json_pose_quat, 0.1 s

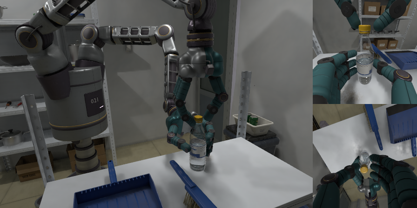R 840 -189 230, 0 0 -100, -88 -48 0, 36, tips 0 -33 231, 37 32 234, 0 32 234, -37 32 234. L 827 -165 93, 61 -78 -17, -79 -62 0, 53, tips 0 41 231, 37 -40 234, 0 -40 234, -37 -41 234. Camera 994 -821 471, -43 85 -29, 90 44 -5
{"right": {"position": [0.840, -0.189, 0.230], "rotation": [0.001, -0.860, 0.511, 0.001], "gripper": 0.036, "thumb": [0.000, -0.033, 0.231], "index": [0.037, 0.032, 0.234], "middle": [0.000, 0.032, 0.234], "ring": [-0.037, 0.032, 0.234]}, "left": {"position": [0.827, -0.165, 0.093], "rotation": [0.284, 0.688, -0.334, 0.578], "gripper": 0.053, "thumb": [0.000, 0.041, 0.231], "index": [0.037, -0.040, 0.234], "middle": [0.000, -0.040, 0.234], "ring": [-0.037, -0.041, 0.234]}}

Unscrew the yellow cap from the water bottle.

{"right": {"position": [0.841, -0.188, 0.226], "rotation": [0.002, -0.860, 0.511, 0.000], "gripper": 0.042, "thumb": [0.000, -0.037, 0.231], "index": [0.037, 0.034, 0.234], "middle": [0.000, 0.034, 0.234], "ring": [-0.037, 0.034, 0.234]}, "left": {"position": [0.827, -0.165, 0.094], "gripper": 0.037, "thumb": [0.000, 0.011, 0.220], "index": [0.037, -0.022, 0.229], "middle": [0.000, -0.023, 0.229], "ring": [-0.037, -0.022, 0.230]}}
